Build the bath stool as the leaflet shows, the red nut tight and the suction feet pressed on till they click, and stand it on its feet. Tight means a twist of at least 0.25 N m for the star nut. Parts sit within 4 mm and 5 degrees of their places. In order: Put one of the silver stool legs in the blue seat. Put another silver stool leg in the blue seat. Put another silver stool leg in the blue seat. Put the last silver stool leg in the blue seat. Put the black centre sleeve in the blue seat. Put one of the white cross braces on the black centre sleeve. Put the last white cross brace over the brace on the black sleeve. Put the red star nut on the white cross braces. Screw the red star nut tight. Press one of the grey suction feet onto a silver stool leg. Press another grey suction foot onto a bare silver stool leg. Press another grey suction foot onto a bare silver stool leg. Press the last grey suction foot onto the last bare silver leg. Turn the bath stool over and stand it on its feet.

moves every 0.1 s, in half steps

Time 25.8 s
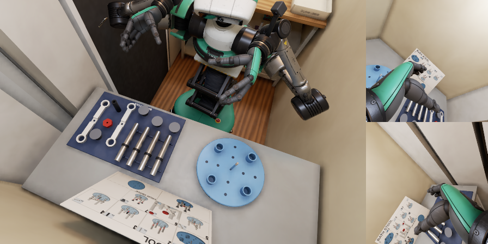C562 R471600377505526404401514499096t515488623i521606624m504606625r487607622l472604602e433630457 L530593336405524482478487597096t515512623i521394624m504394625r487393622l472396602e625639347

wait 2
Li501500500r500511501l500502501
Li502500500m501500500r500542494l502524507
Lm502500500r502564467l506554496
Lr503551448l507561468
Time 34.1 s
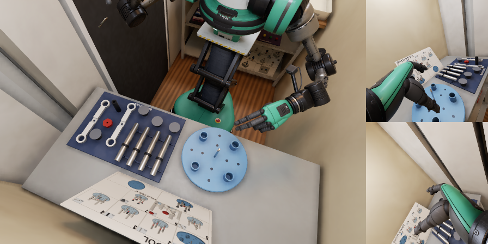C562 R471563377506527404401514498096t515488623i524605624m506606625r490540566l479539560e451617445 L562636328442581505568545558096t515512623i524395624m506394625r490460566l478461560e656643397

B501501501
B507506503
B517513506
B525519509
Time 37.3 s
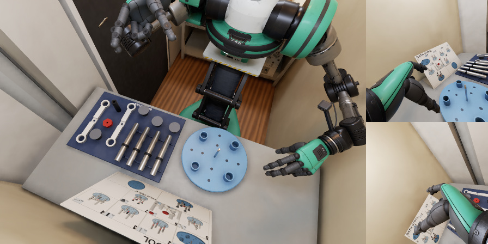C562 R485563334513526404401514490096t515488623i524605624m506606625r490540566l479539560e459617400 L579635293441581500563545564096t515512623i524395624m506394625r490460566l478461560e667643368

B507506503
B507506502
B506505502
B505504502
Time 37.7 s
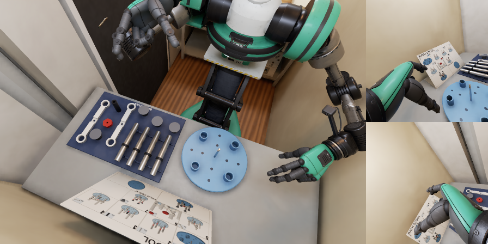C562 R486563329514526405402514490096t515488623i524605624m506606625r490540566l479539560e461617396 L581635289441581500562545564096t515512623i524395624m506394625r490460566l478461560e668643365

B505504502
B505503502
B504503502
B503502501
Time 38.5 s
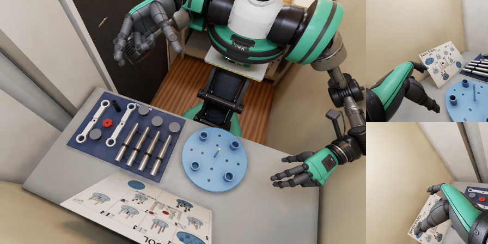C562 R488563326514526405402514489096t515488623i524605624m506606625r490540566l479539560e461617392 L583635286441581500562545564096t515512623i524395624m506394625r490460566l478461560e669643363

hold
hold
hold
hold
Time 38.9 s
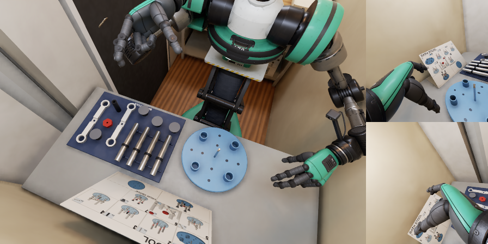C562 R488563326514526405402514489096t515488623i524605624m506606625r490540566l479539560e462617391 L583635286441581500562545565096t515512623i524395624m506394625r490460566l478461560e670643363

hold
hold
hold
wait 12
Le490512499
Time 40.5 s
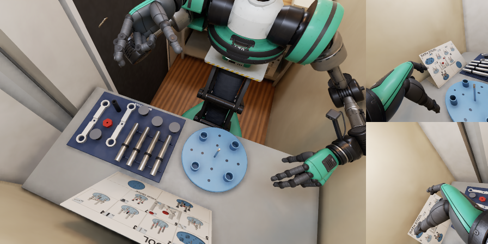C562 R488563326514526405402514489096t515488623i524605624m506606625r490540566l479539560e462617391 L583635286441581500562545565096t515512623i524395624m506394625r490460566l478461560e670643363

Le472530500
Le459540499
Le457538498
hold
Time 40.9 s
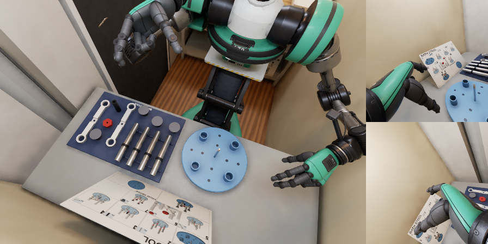C562 R488563326514526405402514489096t515488623i524605624m506606625r490540566l479539560e462617391 L583635286441581500562545565096t515512623i524395624m506394625r490460566l478461560e662650363

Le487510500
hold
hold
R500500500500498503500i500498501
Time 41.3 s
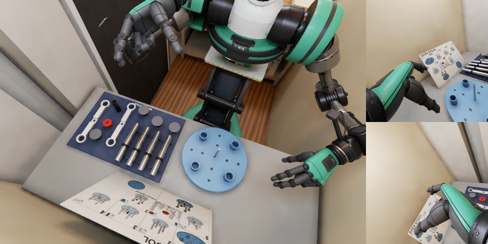C562 R488563326515526405402514489096t515488623i524605624m506606625r490540566l479539560e462617392 L583635286441581500562545565096t515512623i524395624m506394625r490460566l478461560e661651363

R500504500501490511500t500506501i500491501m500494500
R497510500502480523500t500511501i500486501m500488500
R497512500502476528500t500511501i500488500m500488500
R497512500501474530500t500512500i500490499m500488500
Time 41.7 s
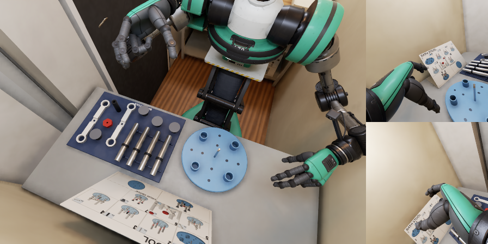C562 R488565325523531408403498475079t515499624i524591625m506594625r490540566l479539560e459620397 L583635286441581500562545564096t515512623i524395624m506394625r490460566l478461560e661651363

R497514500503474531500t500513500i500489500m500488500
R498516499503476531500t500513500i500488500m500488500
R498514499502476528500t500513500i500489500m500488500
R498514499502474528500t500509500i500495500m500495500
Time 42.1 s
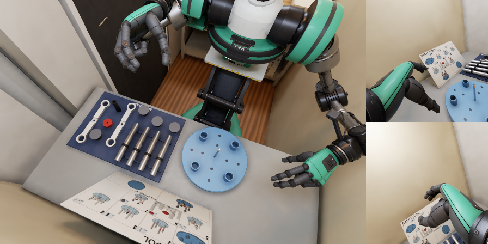C562 R488569325532539414412478457049t515514624i524577625m506579625r490540566l479539560e455624407 L583635286441581500562545565096t515512623i524395624m506394625r490460566l478461560e661651363

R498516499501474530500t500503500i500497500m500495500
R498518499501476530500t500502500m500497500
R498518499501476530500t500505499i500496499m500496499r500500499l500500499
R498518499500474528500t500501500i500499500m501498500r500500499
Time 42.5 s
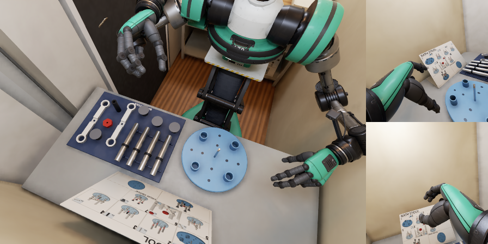C562 R488573325538548421429461442040t515519624i524574625m506575625r490540566l479539559e453627416 L583635286441581500562545564096t515512623i524395624m506394625r490460566l478461560e661651363

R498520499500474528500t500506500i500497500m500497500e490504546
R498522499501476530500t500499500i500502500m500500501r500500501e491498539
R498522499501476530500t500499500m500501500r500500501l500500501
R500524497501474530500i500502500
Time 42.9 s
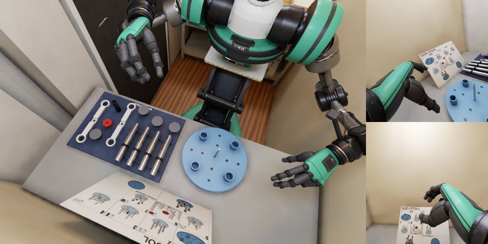C562 R487578325540558429451448430041t515519624i524575625m506575625r490540566l479539559e451628425 L583635286441581500562545564096t515512623i524395624m506394625r490460566l478461560e661651363

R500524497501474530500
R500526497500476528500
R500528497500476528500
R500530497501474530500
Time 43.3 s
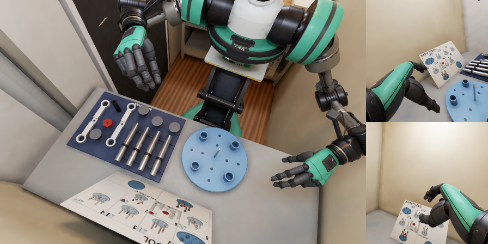C562 R487584325539567437477441423042t515519624i524575625m506576625r490540566l479539560e451627429 L583635286441581500562545564096t515512623i524395624m506394625r490460566l478461560e661651363

R501532498501474530500
R501536498501474530500
R501538496501476530500
R501538496501476530500
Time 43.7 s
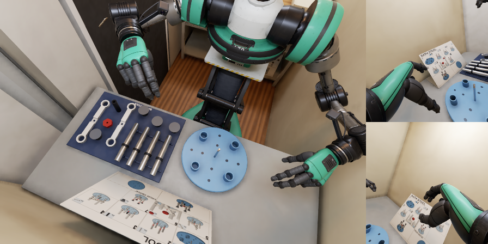C562 R488593324535576445505440420042t515519624i524575625m506576625r490540566l479539560e450627431 L583635286441581500562545564096t515512623i524395624m506394625r490460566l478461560e661651363

R501540498500474528500
R501544498498474530500
R503550497500476531500
R503552497501476530500
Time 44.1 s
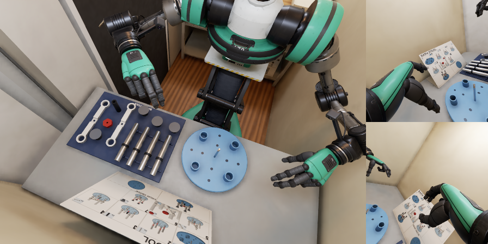C562 R488603324527583451533444424042t515519624i524575625m506576625r490540566l479539560e451628430 L583635286441581500562545564096t515512623i524395624m506394625r490460566l478461560e661651363

R504554495501476530500
R504558495500476531500
R503562497500476531500
R503566497498474530500
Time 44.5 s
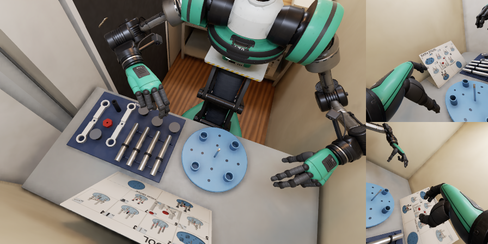C562 R488616323516588455558454432042t515519624i524575625m506576625r490540566l479539560e452630429 L583635286441581500562545565096t515512623i524395624m506394625r490460566l478461560e661651363

R504572495498476530500
R504578495500476531500
R504584495500476531500
R505592494500478531500
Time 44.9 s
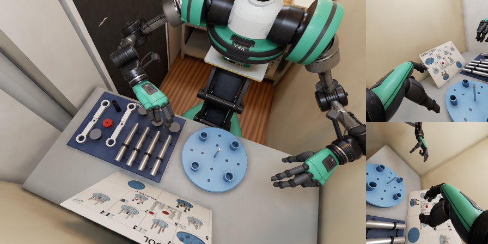C562 R488634322504590456578469445042t515519624i524575625m506576625r490540566l479539560e453633429 L583635286441581500562545565096t515512623i524395624m506394625r490460566l478461560e661651363

R505598494500478531500
R505602494499478533500
R505606494499480533500
R505604494498484530500
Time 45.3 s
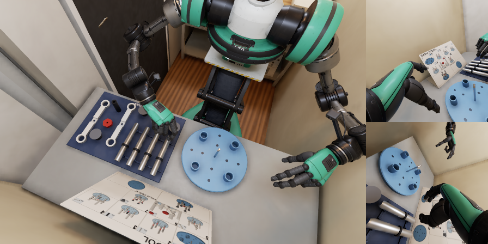C562 R489656321490589455590489458042t515519624i524575625m506576625r490540566l479539560e456637429 L583635286441581500562545565096t515512623i524395624m506394625r490460566l478461560e661651363

R504582495499488526500
R504558498499492520500
R503530500498496512500
hold
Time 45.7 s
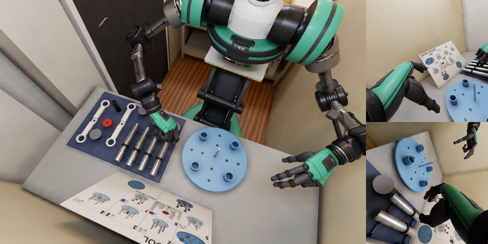C562 R489667320482587454593500463042t515519624i524575625m506576625r490540566l479539560e457639429 L583635286441581500562545564096t515512623i524395624m506394625r490460566l478461560e661651363

hold
hold
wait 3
R498522496
R495546490500498500500
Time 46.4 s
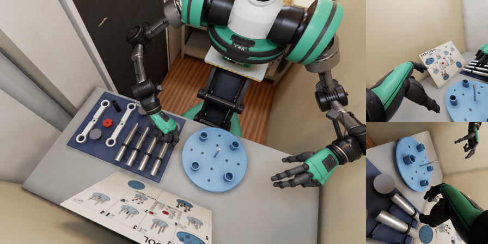C562 R489670320482587454593500463042t515519624i524575625m506576625r490540566l479539560e458640429 L583635286441581500562545564096t515512623i524395624m506394625r490460566l478461560e661651363

R493560489
R493560489
R498556490
R498550493
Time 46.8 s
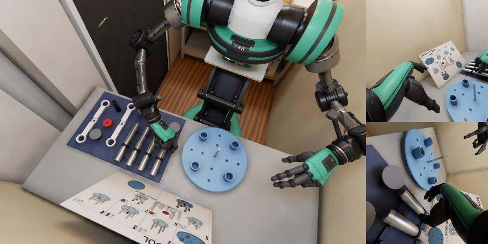C562 R488682318482587454593500464042t515519624i524575625m506576625r490540566l479539560e461643428 L583635286441581500562545565096t515512623i524395624m506394625r490460566l478461560e661651363

R498544493
R497538495
R498522496
hold
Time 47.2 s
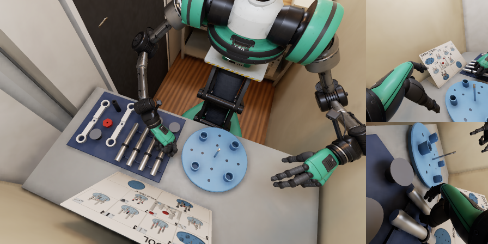C562 R487689317482587454593500464042t515519624i524575625m506576625r490540566l479539560e463646427 L583635286441581500562545565096t515512623i524395624m506394625r490460566l478461560e661651363

hold
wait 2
Rt500503500i500498500m500497500
Rt500508500i500492500m500492500
Rt500512500i500489500m500488500
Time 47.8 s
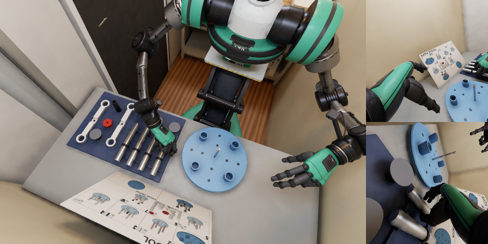C562 R487689317482587454593500464032t515523624i524571625m506571625r490540566l479539560e463646427 L583635286441581500562545564096t515512623i524395624m506394625r490460566l478461560e661651363

Rt500510500i500489500m500489500
Rt500504499i500499500m500498499r500500499l500500499
Rt501509497i499499499m500498498r500500497l500500497
Rt502516495i499496498m500495497l501500497
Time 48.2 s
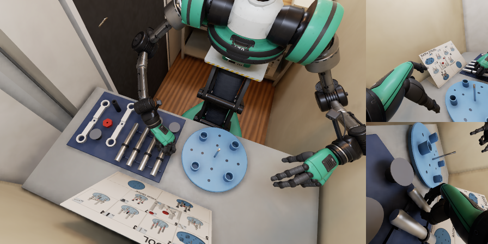C562 R487689317482587454593500464021t515529624i523565625m506565624r490540565l478539558e462646427 L583635286441581500562545564096t515512623i524395624m506394625r490460566l478461560e661651363

Rt502517495i499494498r500500497
R503496500t502518495i499492498m499492498r500500497l501501497
R503478500r500500497
R503458500r500500497
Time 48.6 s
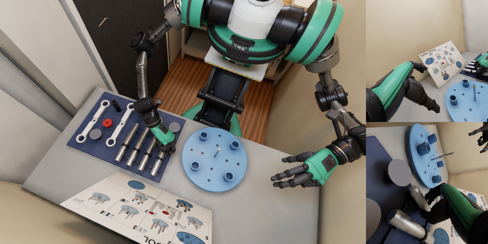C562 R487686317482587454593500464019t515531624i523565625m506564625r490540561l479540555e462645427 L583635286441581500562545565096t515512623i524395624m506394625r490460566l478461560e661651363

R500446500m500492497r500500497l500500498
R502442501t501517495l500500498
R510438498503504490500r500501497l500500498
R521438491510510479500
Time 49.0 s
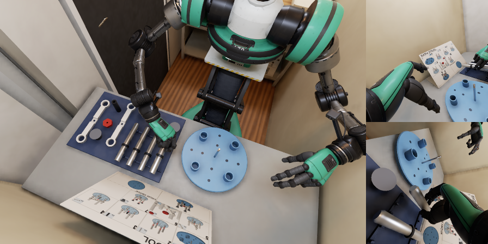C562 R489674316485588455592496462019t515531624i523565625m506564625r490540558l479540553e460642426 L583635286441581500562545564096t515512623i524395624m506394625r490460566l478461560e661651363

R537446484513514475500
R551454477515516473500r500501499l500501499
R560458475517516470500
R563462475519516471500
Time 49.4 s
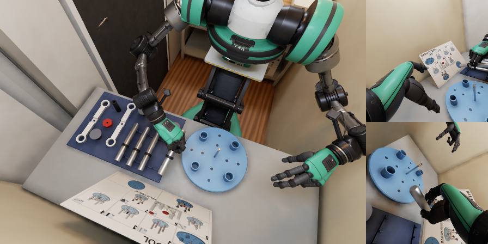C562 R501664312500595467585483450019t515531624i523565625m506564625r490541557l478541551e463643417 L583635286441581500562545565096t515512623i524395624m506394625r490460566l478461560e661651363

R563466475518518473500t500516495r499501499l500501499
R564468473518518473500
R562468473518518473500
R560468472519516474500
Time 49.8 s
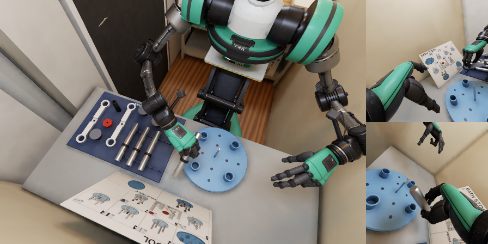C562 R515658306515597480573475437019t515531624i523565625m506564625r490542556l478542551e468644407 L583635286441581500562545565096t515512623i524395624m506394625r490460566l478461560e661651363

R560468472519516474500
R559472474519518474500
R555472475519518474500
R553472474518518473500
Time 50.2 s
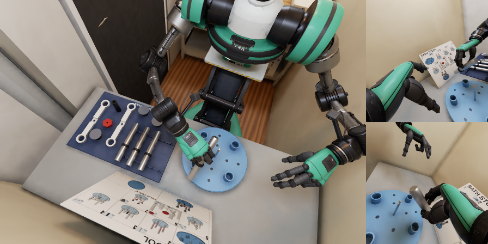C562 R527651301532594491559473424019t515531624i523565625m506564625r490542556l478542551e474644398 L583635286441581500562545565096t515512623i524395624m506394625r490460566l478461560e661651363

R552474476519518474500
R551476477519518474500
R548476477519520474500
R543478476519520474500
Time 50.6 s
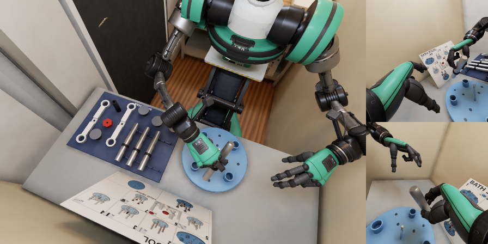C562 R539646296549587499542475413019t515531624i523565625m506564625r490542556l478542551e481644391 L583635286441581500562545565096t515512623i524395624m506394625r490460566l478461560e661651363

R541480479519518474500
R540482481518518476500e514494483
R537486481519520477500e502488486
R533488483521520476500e496486489
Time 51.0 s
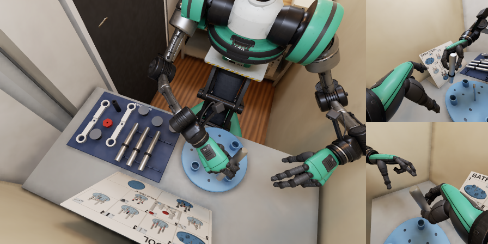C562 R548643292564577503526482405019t515531624i523565625m506564625r490542556l478542551e484643387 L583635286441581500562545565096t515512623i524395624m506394625r490460566l478461560e661651363

R529494485521520476500e497490495
R524500487521520476500e495492496
R519508490519520477500e493498502
R514516493519520477500e499508507
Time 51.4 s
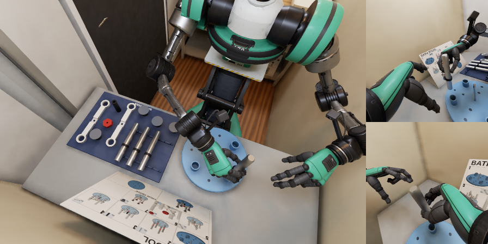C562 R553643289577564503509494401019t515531624i523565625m506564625r490542556l478542551e483641386 L583635286441581500562545565096t515512623i524395624m506394625r490460566l478461560e661651363

R508524496515516482500
R504530498510510488500
R501520498505506494500
Rm500491496r500501500
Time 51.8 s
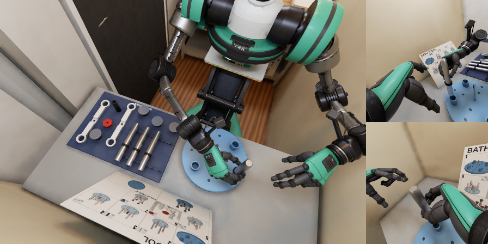C562 R554647288582557501502500400019t515531624i523565625m506564625r490542556l478542551e485644388 L583635286441581500562545565096t515512623i524395624m506394625r490460566l478461560e661651363

hold
hold
hold
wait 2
R497516503
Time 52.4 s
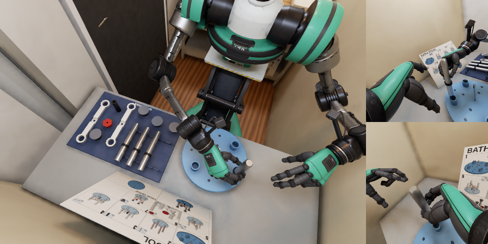C562 R554647288582557501502500400019t515531624i523565625m507564625r490543556l478542551e485644388 L583635286441581500562545565096t515512623i524395624m506394625r490460566l478461560e661651363

R495530506502500501500
R495540506
R497540503
R500540500
